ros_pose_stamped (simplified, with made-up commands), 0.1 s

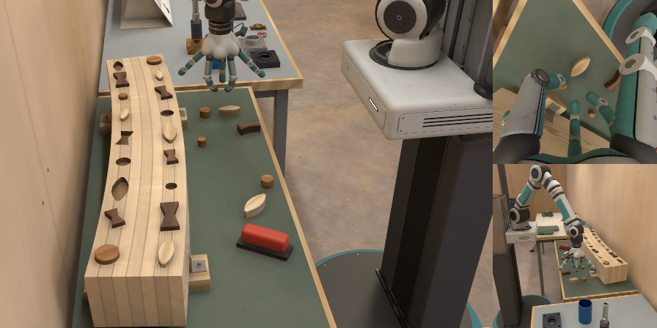R 421 -325 100, 0 0 -100, 17 98 0, 40, tips 0 -28 146, 109 -35 133, 16 23 146, -16 22 146, -113 -37 129. Base. Camera 580 1144 826, -13 -82 -56, -99 15 0
pose: {position: {x: 0.4208, y: -0.3246, z: 0.1004}, orientation: {x: -0.087, y: -0.996, z: 0.001, w: 0.002}}
gripper: {position: 0.0403}
thumb: {thumb_x: 0.0000, thumb_y: -0.0284, thumb_z: 0.1465}
index: {index_x: 0.1089, index_y: -0.0354, index_z: 0.1327}
middle: {middle_x: 0.0164, middle_y: 0.0228, middle_z: 0.1463}
ring: {ring_x: -0.0165, ring_y: 0.0225, ring_z: 0.1462}
little: {little_x: -0.1125, little_y: -0.0367, little_z: 0.1294}
base: {forward: 0.0000, left: 0.0000, turn_left: 0.000}

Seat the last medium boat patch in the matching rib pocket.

pose: {position: {x: 0.4062, y: -0.3257, z: 0.0625}, orientation: {x: 0.000, y: -1.000, z: 0.001, w: 0.002}}
gripper: {position: 0.0412}
thumb: {thumb_x: 0.0000, thumb_y: -0.0283, thumb_z: 0.1464}
index: {index_x: 0.1131, index_y: -0.0370, index_z: 0.1284}
middle: {middle_x: 0.0165, middle_y: 0.0231, middle_z: 0.1464}
ring: {ring_x: -0.0166, ring_y: 0.0228, ring_z: 0.1463}
little: {little_x: -0.1128, little_y: -0.0368, little_z: 0.1296}
